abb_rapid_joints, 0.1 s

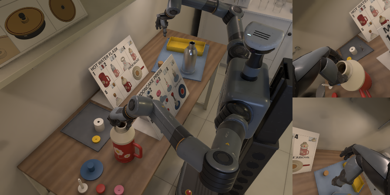R joints 83 99 -63 97 -106 90 -115, 545 -424 337, 1 -1 -100, 64 -77 1, 76, tips 16 1 123, 28 93 125, 6 93 125, -13 40 67. L joints 107 106 -107 136 74 -50 51, 522 270 243, 0 0 -100, -99 15 0, 42, tips 16 -17 123, 26 -77 125, 6 -76 124, -13 -42 57. Torso joints 618. Base. Camera 211 836 1055, 23 -67 -71, -95 -33 0
T_ROB_R: MoveAbsJ [83.2,99.3,-63.2,96.6,-106.3,90.4,-114.6], vmax, fine, tool0;
T_ROB_R: g_MoveTo 75.6;
T_ROB_R: Set_thumb [16.5,0.6,123.5];
T_ROB_R: Set_index [27.8,92.6,124.9];
T_ROB_R: Set_middle [5.6,92.7,124.6];
T_ROB_R: Set_ring [-13.1,40.4,66.7];
T_ROB_L: MoveAbsJ [107.3,106.0,-106.9,136.0,74.0,-50.1,50.5], vmax, fine, tool0;
T_ROB_L: g_MoveTo 42.4;
T_ROB_L: Set_thumb [16.4,-17.4,123.1];
T_ROB_L: Set_index [26.2,-76.6,124.5];
T_ROB_L: Set_middle [5.6,-76.0,123.8];
T_ROB_L: Set_ring [-13.5,-42.0,56.9];
Set_torso [617.9];
Set_base [0.0,0.0,0.0];

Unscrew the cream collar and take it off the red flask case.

T_ROB_R: MoveAbsJ [84.0,98.0,-61.5,101.3,-103.6,89.9,-116.2], vmax, fine, tool0;
T_ROB_R: Set_thumb [16.5,0.7,123.2];
T_ROB_R: Set_index [27.5,92.8,124.8];
T_ROB_R: Set_middle [5.6,92.9,124.6];
T_ROB_R: Set_ring [-13.2,40.5,66.3];
T_ROB_L: MoveAbsJ [110.5,100.2,-111.3,138.0,63.1,-64.6,83.4], vmax, fine, tool0;
T_ROB_L: g_MoveTo 27.5;
T_ROB_L: Set_thumb [21.6,-55.6,110.3];
T_ROB_L: Set_index [24.2,-55.8,119.2];
T_ROB_L: Set_middle [5.6,-57.5,117.9];
T_ROB_L: Set_ring [-13.3,-41.2,57.6];
Set_torso [617.0];
